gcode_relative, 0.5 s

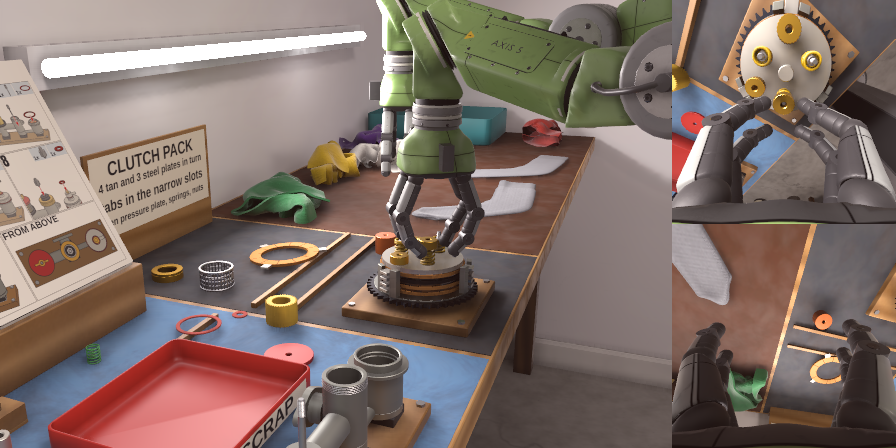R 455 -338 141, 1 0 -100, -12 99 0, 126, tips 18 -74 147, 18 74 147, -18 74 147, -18 -74 147. L 352 -12 105, 0 0 -100, -91 -42 0, 28, tips 18 22 146, 18 -22 147, -18 -21 146, -18 22 146. Base. Camera 247 833 391, 25 -92 -29, -96 -26 -1

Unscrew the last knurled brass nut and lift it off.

T2 G91 G1 X17.0 Y-3.4 Z0.1 A-0.1 B0.0 C-58.7 S23.9
T2 M100 (thumb) 0.1 -1.9 0.0
T2 M100 (index) 0.0 4.6 -1.0
T2 M100 (middle) 0.0 1.7 0.1
T2 M100 (ring) 0.0 -1.2 0.0
